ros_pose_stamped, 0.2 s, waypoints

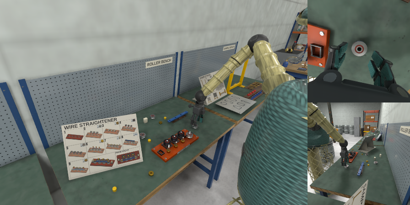R 490 -545 57, 0 0 -100, -35 -94 1, 70. Base. Camera 290 603 808, 41 -79 -46, -88 -47 2
pose: {position: {x: 0.4900, y: -0.5447, z: 0.0569}, orientation: {x: 0.984, y: -0.177, z: 0.000, w: 0.003}}
gripper: {position: 0.0695}
base: {forward: 0.0000, left: 0.0000, turn_left: 0.000}

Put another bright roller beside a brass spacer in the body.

pose: {position: {x: 0.4909, y: -0.5449, z: 0.0392}, orientation: {x: 0.984, y: -0.177, z: -0.001, w: 0.002}}
